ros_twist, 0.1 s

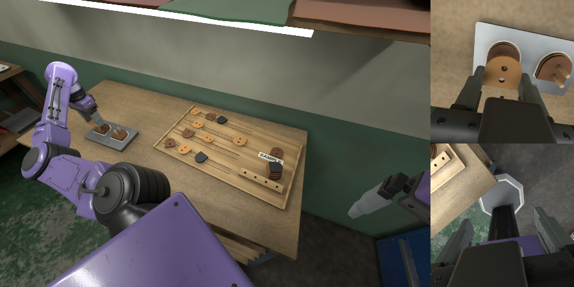R 326 -66 328, 0 0 -100, 0 -100 0, 94. L 53 809 78, -1 0 -100, 48 -88 0, 53. Base. Head 50 51. Camera 99 58 597, 41 48 -78, 77 -64 0

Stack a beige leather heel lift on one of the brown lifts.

right_twist: {linear: {x: 0.000, y: 0.000, z: 0.000}, angular: {x: 0.00, y: 0.00, z: 0.00}}
right_gripper: {position: 0.094}
left_twist: {linear: {x: 0.010, y: -0.002, z: -0.007}, angular: {x: 0.00, y: 0.00, z: 0.00}}
left_gripper: {position: 0.043}
cmd_vel: {linear: {x: 0.000, y: 0.000}, angular: {z: 0.00}}
head: {pan: 0.00, tilt: 0.00}
